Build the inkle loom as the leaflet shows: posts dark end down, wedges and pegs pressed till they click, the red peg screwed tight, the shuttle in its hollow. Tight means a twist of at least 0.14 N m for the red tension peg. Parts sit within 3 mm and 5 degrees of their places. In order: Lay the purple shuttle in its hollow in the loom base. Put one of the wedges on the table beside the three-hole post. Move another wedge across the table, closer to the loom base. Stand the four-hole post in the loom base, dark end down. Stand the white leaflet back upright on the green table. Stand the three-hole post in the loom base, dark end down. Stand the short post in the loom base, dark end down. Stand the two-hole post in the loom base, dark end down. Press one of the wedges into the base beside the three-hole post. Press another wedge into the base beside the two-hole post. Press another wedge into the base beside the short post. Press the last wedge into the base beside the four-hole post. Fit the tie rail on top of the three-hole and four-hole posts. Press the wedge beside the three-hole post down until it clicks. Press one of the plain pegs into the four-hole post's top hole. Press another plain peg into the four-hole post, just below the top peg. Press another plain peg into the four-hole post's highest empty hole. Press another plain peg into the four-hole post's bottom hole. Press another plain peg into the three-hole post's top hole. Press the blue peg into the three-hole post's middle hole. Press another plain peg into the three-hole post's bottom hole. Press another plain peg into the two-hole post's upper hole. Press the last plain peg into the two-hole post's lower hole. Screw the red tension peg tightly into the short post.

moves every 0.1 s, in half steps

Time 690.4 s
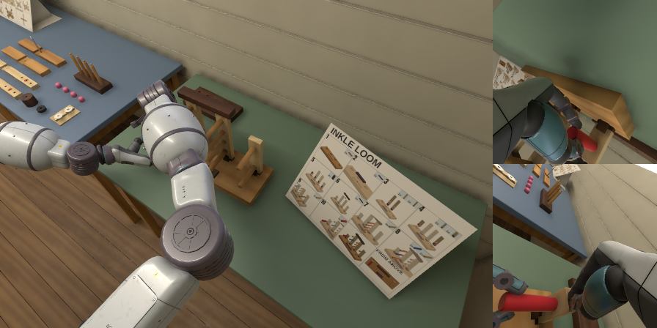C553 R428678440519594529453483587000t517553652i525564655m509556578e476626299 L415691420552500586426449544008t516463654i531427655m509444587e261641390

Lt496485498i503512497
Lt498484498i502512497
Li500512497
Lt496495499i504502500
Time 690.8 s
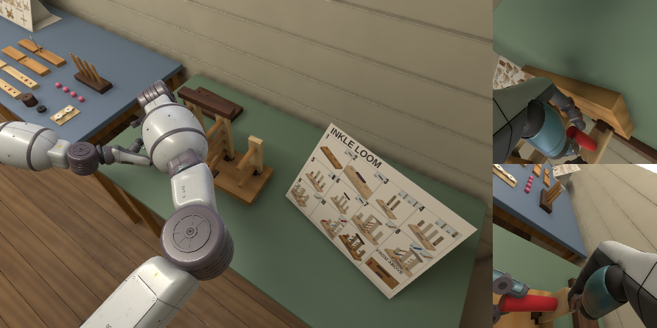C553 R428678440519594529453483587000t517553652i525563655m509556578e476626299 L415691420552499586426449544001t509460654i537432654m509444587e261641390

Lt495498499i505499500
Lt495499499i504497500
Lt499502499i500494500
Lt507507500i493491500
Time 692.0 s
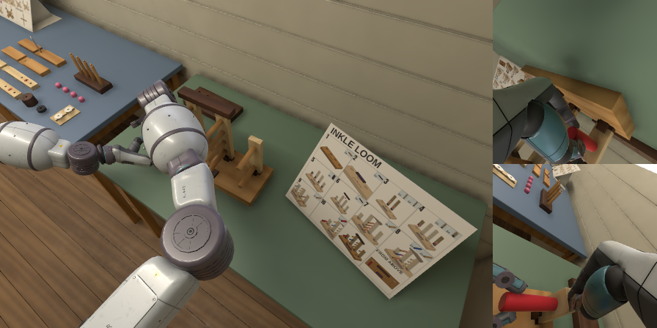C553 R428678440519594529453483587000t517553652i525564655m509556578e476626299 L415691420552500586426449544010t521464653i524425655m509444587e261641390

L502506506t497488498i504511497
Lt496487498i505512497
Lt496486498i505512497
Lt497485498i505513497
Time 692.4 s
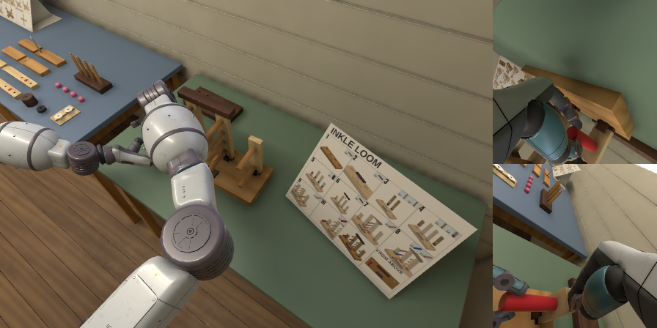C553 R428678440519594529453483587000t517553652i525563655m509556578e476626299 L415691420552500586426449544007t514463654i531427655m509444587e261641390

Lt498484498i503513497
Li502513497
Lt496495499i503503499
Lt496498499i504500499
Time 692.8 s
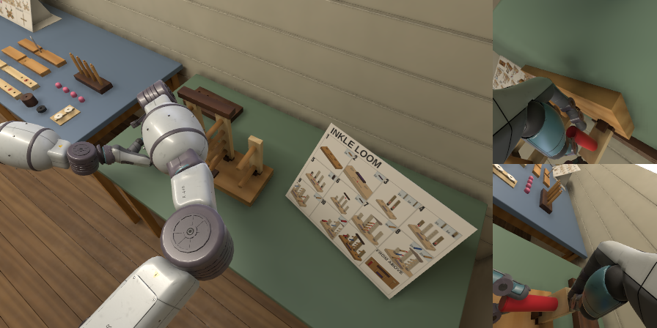C553 R428678440519594529453483587000t517553652i525563655m509556578e476626299 L415691420552499586426449544000t507459653i538432654m509444587e261641390

Lt495500500i504497500
Lt498501500i502496500
Lt505505500i497492500
Lt512508500i489491500
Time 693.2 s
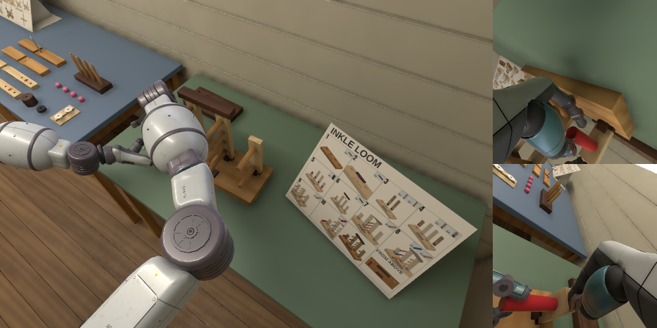C553 R428678440519594529453483587000t517553652i525564655m509556578e476626299 L415691420552499586426449544006t507462653i538426654m509444587e261641390

Lt516508500i485492500
Lt513504499i488497500
Lt508497499i494504499
Lt504490498i499510498
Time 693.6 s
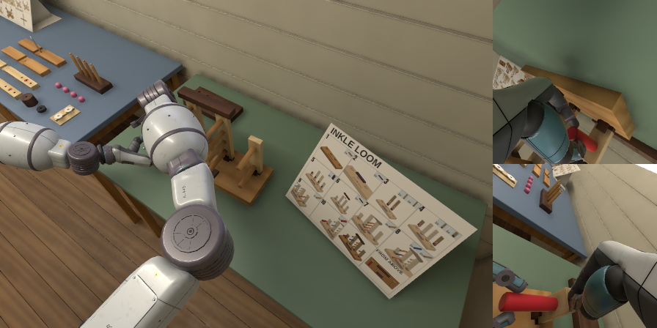C553 R428678440519594529453483587000t517553652i525564655m509556578e476626299 L415691420552499586426449544012t521466653i525423654m509444587e261641390

Lt502487498i500512498
Lt499489498i501511498
Lt498489498i502510498
Lt498488498i504510497
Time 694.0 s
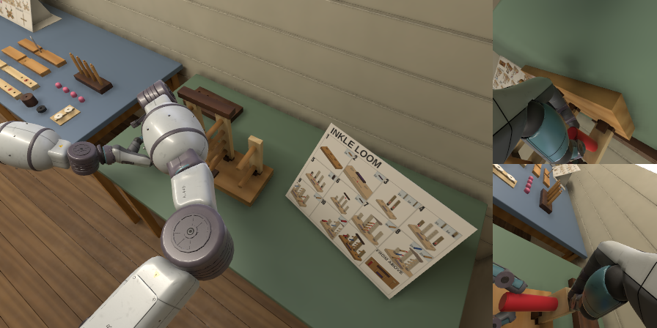C553 R428678440519594529453483587000t517553652i525564655m509556578e476626299 L415691420552500586426449544010t520465653i525425655m509444587e261641390

Lt497487498i505511497
Lt496486498i505512497
Lt496485498i505512497
Lt497485498i504513497
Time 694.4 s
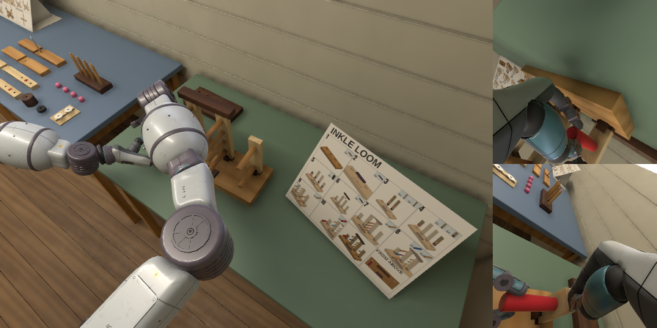C553 R428678440519594529453483587000t517553652i525563655m509556578e476626299 L415691420552500586426449544005t513462654i533428655m509444587e261641390

Lt499484498i502512497
Li500511497
Lt496496499i503500500
Lt495499499i505498500
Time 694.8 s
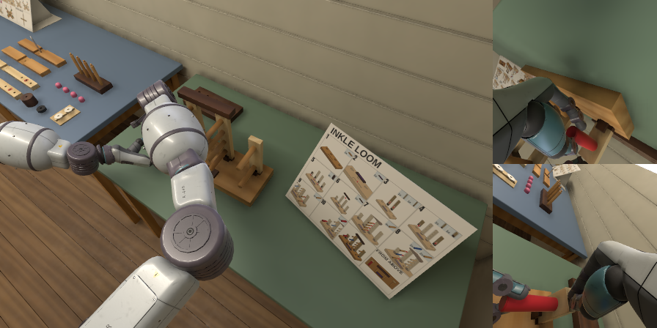C553 R428678440519594529453483587000t517553652i525563655m509556578e476626299 L415691420552499586426449544000t507459654i538432654m509444587e261641390

Lt496500499i504496500
Lt501504500i499494500
Lt509508500i492492500
Lt515509500i486492500
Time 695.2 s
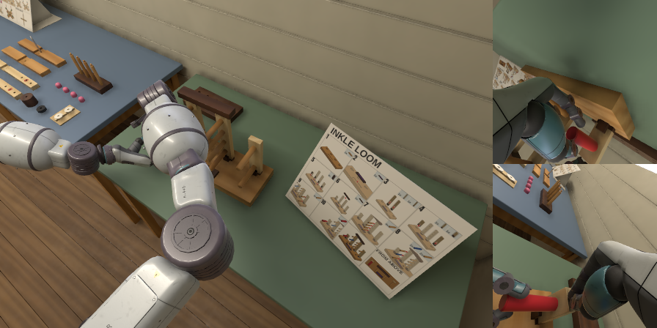C553 R428678440519594529453483587000t517553652i525564655m509556578e476626299 L415691420552499586426449544009t509464653i536424654m509444587e261641390

Lt515507500i486494500
Lt510500499i491500499
Lt505492499i497507499
Lt502487498i500512498
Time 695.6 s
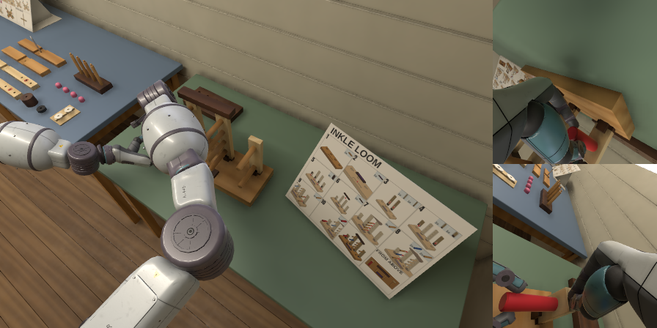C553 R428678440519594529453483587000t517553652i525564655m509556578e476626299 L415691420552499586426449544011t522465653i524424654m509444587e261641390

Lt499488498i501512498
Li502511498
Lt498489498i504510497
L503506507t497488498i505511497
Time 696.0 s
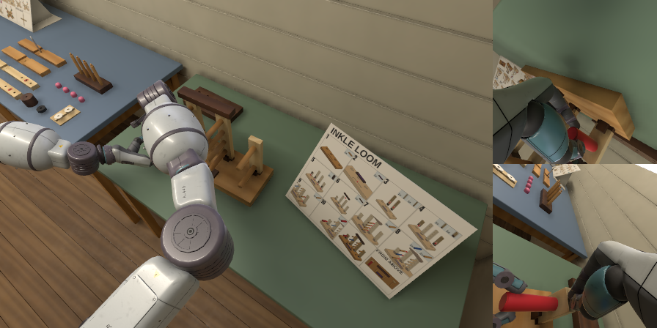C553 R428678440519594529453483587000t517553652i525564655m509556578e476626299 L415691420552500586426449544009t520465653i526426655m509444587e261641390

Lt496487498i505511497
Lt496486498i504512497
Lt497485498i504512497
Lt498484498i503512497
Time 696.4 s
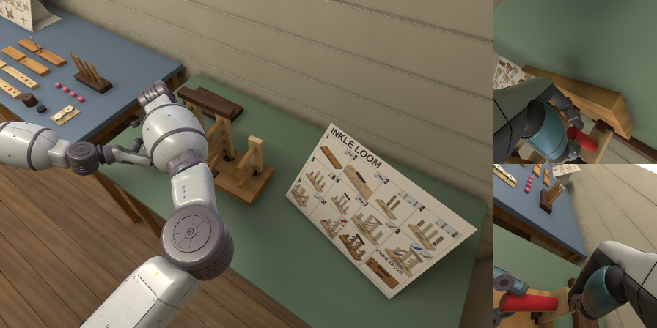C553 R428678440519594529453483587000t517553652i525563655m509556578e476626299 L415691420552500586426449544005t512462654i534429655m509444587e261641390

Li502512497
Lt496495499i503502500
Lt495498499i504499500
Lt495499499i504497500
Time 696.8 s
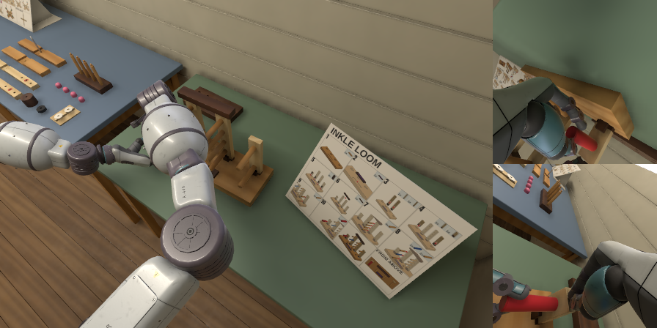C553 R428678440519594529453483587000t517553652i525564655m509556578e476626299 L415691420552499586426449544001t505459653i539432654m509444587e261641390

Lt499502500i502495500
Lt506506500i495492500
Lt513508500i488491500
Lt516507500i485492500
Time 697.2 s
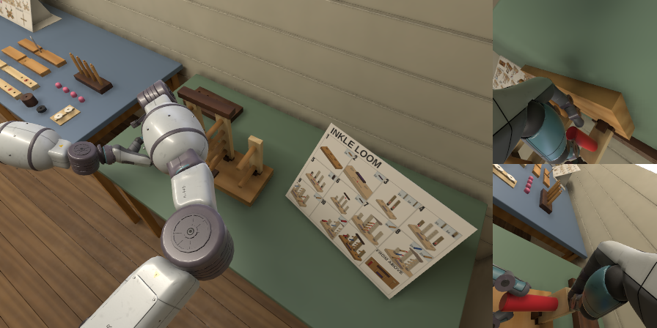C553 R428678440519594529453483587000t517553652i525564655m509556578e476626299 L415691420552499586426449544011t513465653i533423654m509444587e261641390

Lt512503500i489498500
Lt507496499i495505499
Lt503489498i499511498
Lt502487498i501512498
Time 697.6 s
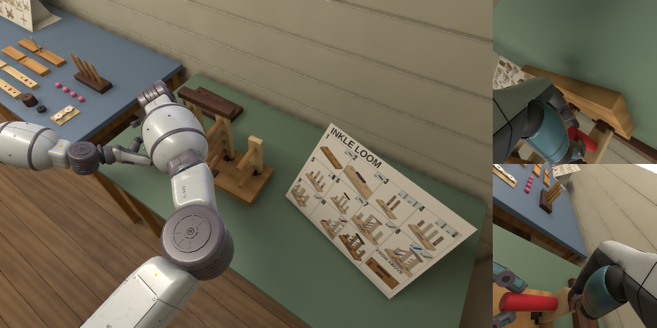C553 R428678440519594529453483587000t517553652i525564655m509556578e476626299 L415691420552499586426449544011t522465653i525424654m509444587e261641390

Lt499489498
Lt498489498i502510497
Lt497488498i504511497
Lt496487498i505511497
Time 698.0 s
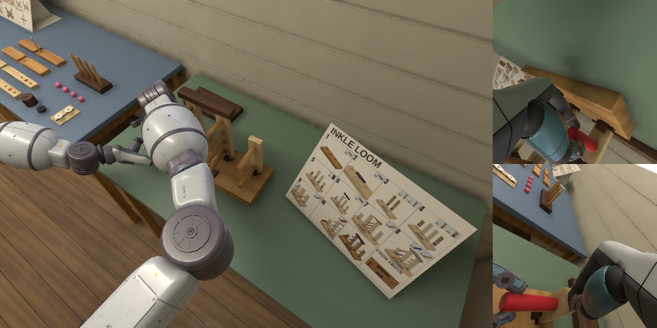C553 R428678440519594529453483587000t517553652i525564655m509556578e476626299 L415691420552500586426449544009t519464653i527425655m509444587e261641390

Lt496486498i506512497
Lt496485498i504512497
Lt497485498i503513497
Lt498485498i501512497
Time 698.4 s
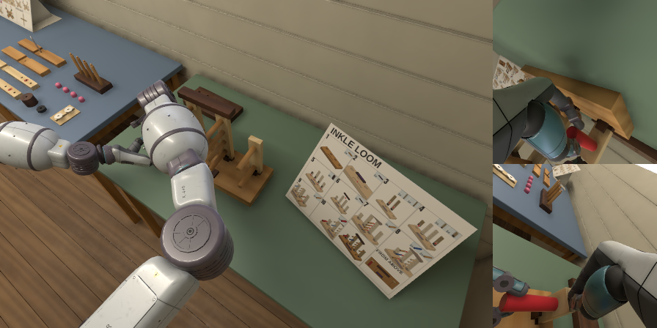C553 R428678440519594529453483587000t517553652i525563655m509556578e476626299 L415691420552499586426449544004t511461654i535430655m509444587e261641390

Lt500485498i500511497
Lt496496499i504500500
Lt495499499i506497500
L507506506t497501499i504495500
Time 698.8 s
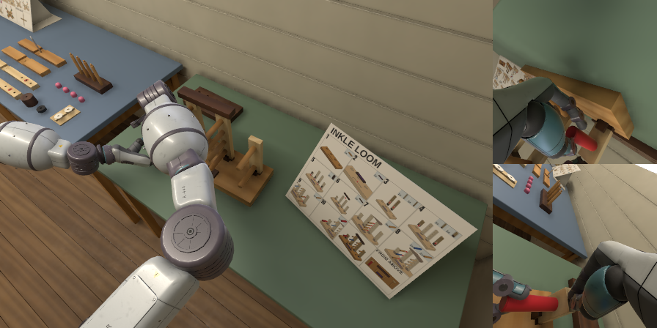C553 R428678440519594529453483587000t517553652i525563655m509556578e476626299 L415691420552499586426449544001t505459653i540431654m509444587e261641390

Lt502504500i498493500
Lt510508500i490491500
Lt516508500i486492500
Lt514505500i487496500
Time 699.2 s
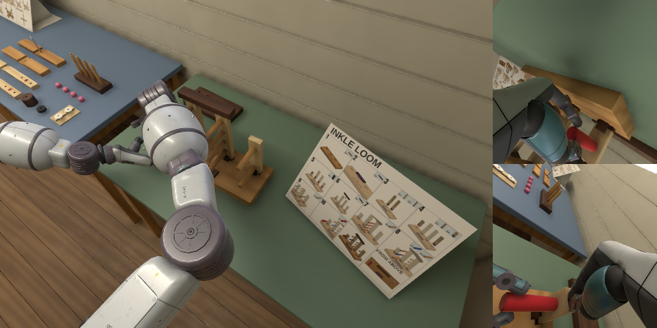C553 R428678440519594529453483587000t517553652i525563655m509556578e476626299 L415691420552499586426449544014t516467653i530421654m509444587e262641390

Lt509498499i492502499
Lt504491499i497509499
Lt502487498i500512498
Lt499489498i501511498
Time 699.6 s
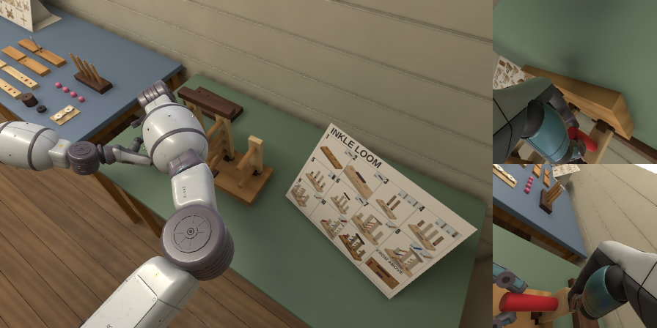C553 R428678440519594529453483587000t517553652i525563655m509556578e476626299 L415691420552500586426449544010t522464653i524424655m509444587e261641390

Li503511497
Lt498489498i504511497
Lt497488498i505511497
Lt496487498i505512497
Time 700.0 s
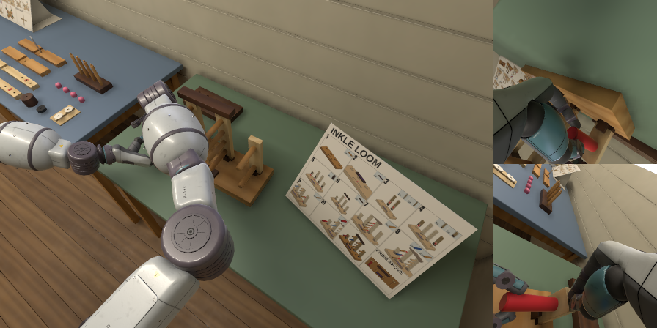C553 R428678440519594529453483587000t517553652i525563655m509556578e476626299 L415691420552500586426449544009t518464654i528425655m509444587e261641390

Lt496485498i505512497
Lt497485498i504513497
Lt499484498i503513497
Lt501485498
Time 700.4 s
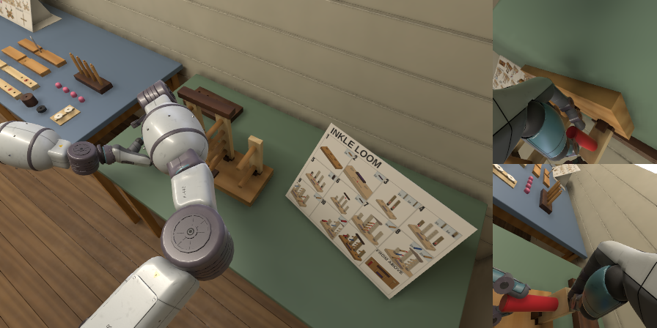C553 R428678440519594529453483587000t517553652i525563655m509556578e476626299 L415691420552499586426449544001t509460654i536431655m509444587e261641390

Lt497496500i503501500
Lt496499500i504498500
Lt496500499i504496500
Lt500503499i501494500
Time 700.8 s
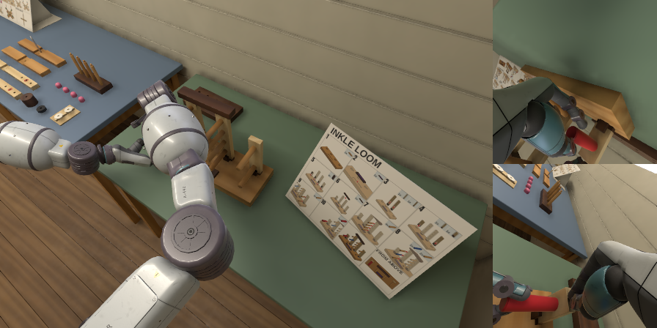C553 R428678440519594529453483587000t517553652i525563655m509556578e476626299 L415691420552499586426449544002t505459654i540431654m509444587e261641390

Lt507507499i494492500
Lt514508500i487491500
Lt515507500i485494500
Lt511501500i490499500
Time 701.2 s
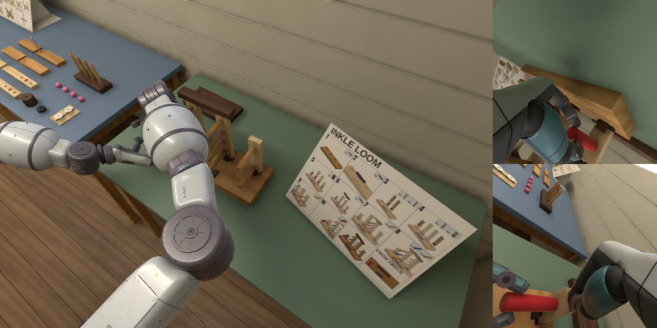C553 R428678440519594529453483587000t517553652i525563655m509556578e476626299 L415691420552499586426449544015t519467653i527420655m509444587e262641390

Lt506494499i496507499
Lt503488498i500512498
Lt500488498i501512497
Lt499489498
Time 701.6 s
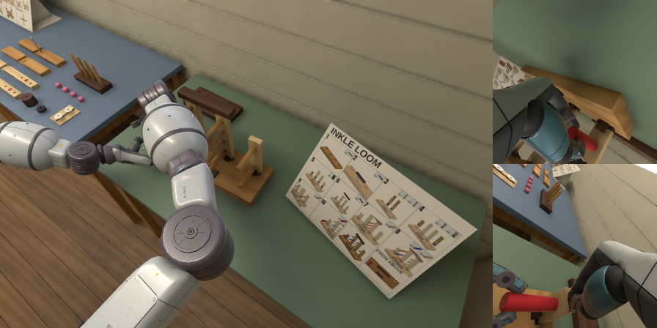C553 R428678440519594529453483587000t517553652i525563655m509556578e476626299 L415691420552500586426449544010t521465653i524425654m509444587e261641390

Lt498489498i503510497
Lt497488498i504511497
Lt496487498i505511497
Lt496486498i505512497
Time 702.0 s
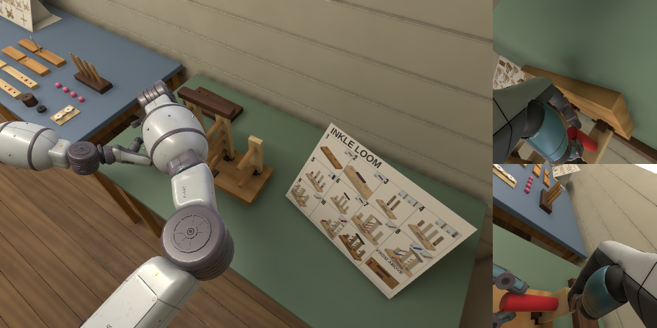C553 R428678440519594529453483587000t517553652i525563655m509556578e476626299 L415691421552500586426449544008t516463654i529426655m509444587e261641390

Lt497485498i505512497
Lt498485498i503513497
Lt499485498i501512497
Lt496495499i503502500
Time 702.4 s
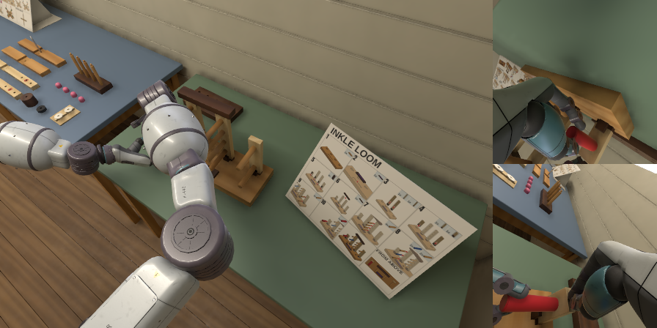C553 R428678440519594529453483587000t517553652i525563655m509556578e476626299 L415691420552499586426449544001t509459654i536432654m509444587e261641390

Lt496497499i504499500
Lt495499499i505497500
L505506507t498501500i503496500
Lt504505500i496493500
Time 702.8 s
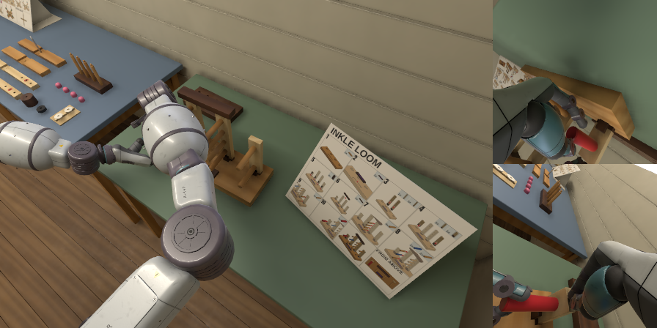C553 R428678440519594529453483587000t517553652i525563655m509556578e476626299 L415691421552499586426449544002t504459653i541429654m509444587e262641390

Lt512508500i489492500
Lt516508500i485492500
Lt513504500i488497500
Lt508497499i494503499
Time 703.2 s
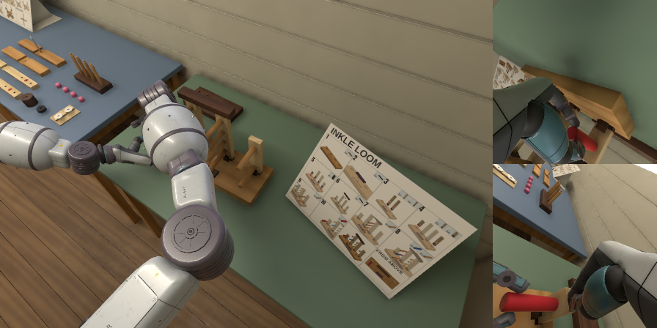C553 R428678440519594529453483587000t517553652i525563655m509556578e476626299 L415691421552499586426449544014t520467653i525421654m509444587e262641390

Lt504490498i499510498
Lt502487498i500512498
Lt499489498i501511498
hold
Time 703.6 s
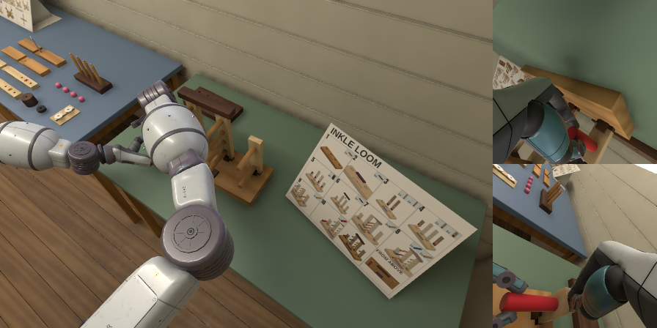C553 R428678440519594529453483587000t517553652i525563655m509556578e476626299 L415691421552500586426449544010t521464653i524425655m509444587e261641390

Lt499489498i503510497
Lt498489498
Lt498488498i503510497
Lt498488497i503510497
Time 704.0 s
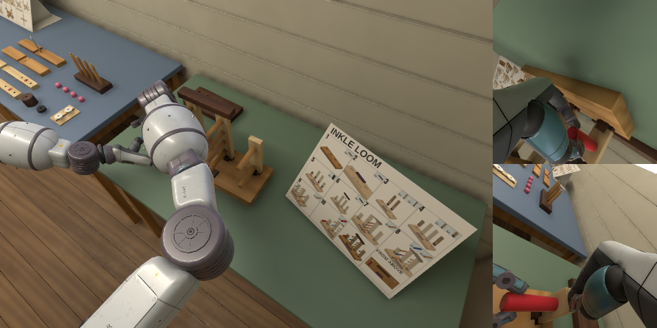C553 R428678440519594529453483587000t517553652i525563655m509556578e476626299 L415691421552500586426449544009t519464654i527425655m509444587e261641390

hold
Lt499488498i502511497
hold
Lt498500500i502499500
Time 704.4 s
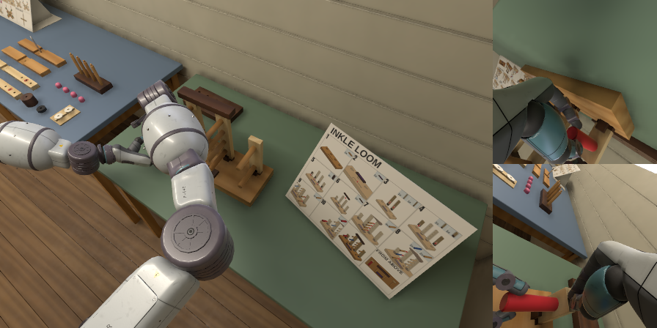C553 R428678440519594529453483587000t517553652i525563655m509556578e476626299 L415691421552500586426449544008t516463654i530427655m509444587e261641390

Lt497502500i502496500
Lt498503499i502495499
Lt500503500i499496500
Lt504503499i496497500
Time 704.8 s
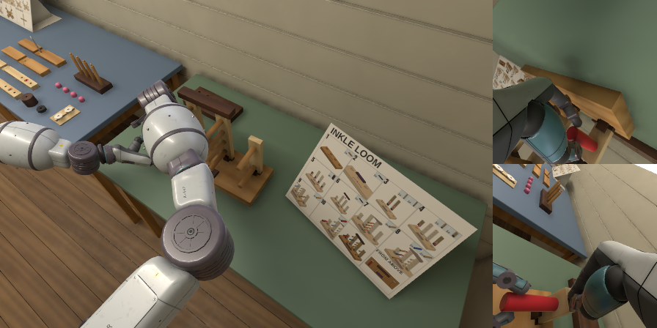C553 R428678440519594529453483587000t517553652i525563655m509556578e476626299 L415691421552499586426449544013t514467653i531422654m509444587e262641390

Lt507502500i493498500
Lt507501500i494499500
Lt505497500i497503500
Lt503492499i499508499
